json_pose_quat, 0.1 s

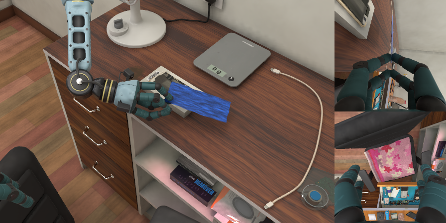R 533 12 306, 0 0 -100, 0 100 0, 112, tips 19 -66 131, 19 66 131, -19 66 131, -19 -66 131. L 458 489 99, 77 58 -24, 19 15 97, 0, tips 19 8 129, 19 -4 128, -19 -5 128, -19 5 128. Camera 860 32 786, -43 49 -76, 75 67 1
{"right": {"position": [0.533, 0.012, 0.306], "rotation": [0.002, 0.000, -1.000, 0.001], "gripper": 0.112, "thumb": [0.019, -0.066, 0.131], "index": [0.019, 0.066, 0.131], "middle": [-0.019, 0.066, 0.131], "ring": [-0.019, -0.066, 0.131]}, "left": {"position": [0.458, 0.489, 0.099], "rotation": [0.275, 0.351, 0.707, 0.550], "gripper": 0.000, "thumb": [0.019, 0.008, 0.129], "index": [0.019, -0.004, 0.128], "middle": [-0.019, -0.005, 0.128], "ring": [-0.019, 0.005, 0.128]}}

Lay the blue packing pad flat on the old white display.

{"right": {"rotation": [0.001, 0.000, -1.000, 0.000]}, "left": {"position": [0.433, 0.500, 0.098], "rotation": [0.296, 0.378, 0.693, 0.538], "thumb": [0.019, -0.009, 0.120], "index": [0.019, 0.021, 0.111], "middle": [-0.019, 0.021, 0.111], "ring": [-0.019, -0.020, 0.111]}}
